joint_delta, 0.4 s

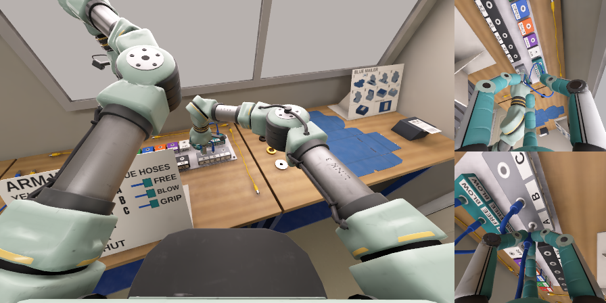R joints 89 -7 -100 56 -117 82 80, 604 120 79, 21 12 -97, -77 63 -9, 7, tips 0 -13 144, 9 5 143, -9 7 143. L joints 106 -17 79 65 38 145 -77, 613 277 334, 15 -17 -98, 89 45 6, 38, tips 0 27 147, 23 -13 146, -23 -14 147. Torso joints 392. Base. Head 0 46. Camera 108 2 577, 69 0 -72, 0 -100 0

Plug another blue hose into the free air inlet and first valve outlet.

R476497495483496484499515t500525484i472483474m528482475 L499501499496502501503499t500500500i500500500m500500500 B500500500
